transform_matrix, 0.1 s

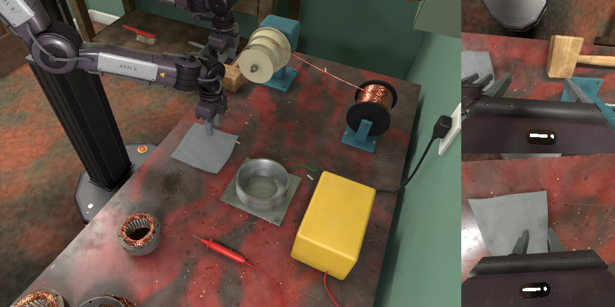R 442 32 37, 0 0 -100, -5 100 0, 38. L 388 216 135, 0 0 -100, 0 100 0, 110. Camera 830 -595 762, -30 58 -76, 89 46 -1
right matrix: -0.999 -0.049 -0.003 0.442 -0.049 0.999 0.000 0.032 0.003 0.000 -1.000 0.037; gripper: 0.038
left matrix: -1.000 0.000 -0.002 0.388 0.000 1.000 -0.001 0.216 0.002 -0.001 -1.000 0.135; gripper: 0.110

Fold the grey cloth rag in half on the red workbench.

right matrix: -0.999 -0.049 -0.003 0.442 -0.049 0.999 0.000 0.033 0.003 0.000 -1.000 0.032
left matrix: -1.000 0.000 -0.001 0.388 0.000 1.000 -0.001 0.216 0.001 -0.001 -1.000 0.135
